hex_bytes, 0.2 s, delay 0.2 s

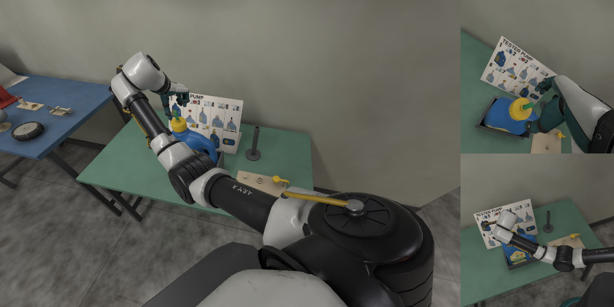R -200 415 570, 0 100 0, 35 0 94, 72, tips 15 4 124, 24 90 125, 6 90 125, -10 40 66, -22 39 58. Base. Head -36 49. Camera 804, 0 76 65, 100 -1 0

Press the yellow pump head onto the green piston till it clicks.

5EF86790880180F5A940D800800800800800800800800800800800800800800800800800800800800
